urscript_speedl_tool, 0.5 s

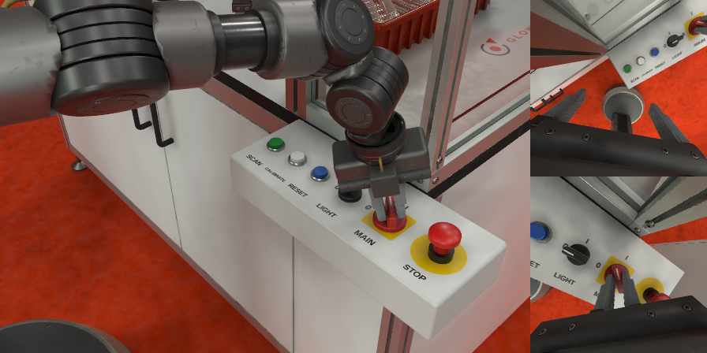R 150 550 589, 24 96 12, 97 -23 -5, 15. L -33 388 792, 0 100 0, -7 0 -100, 110. Camera 573, -2 64 77, 100 3 0

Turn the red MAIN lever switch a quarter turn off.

speedl(in_tool([-0.001, -0.001, 0.000, -0.01, -0.01, -0.65]), a=5) # right
rq_move(238) # right
speedl(in_tool([0.000, 0.000, 0.000, 0.00, 0.00, 0.00]), a=5) # left
rq_move(0) # left
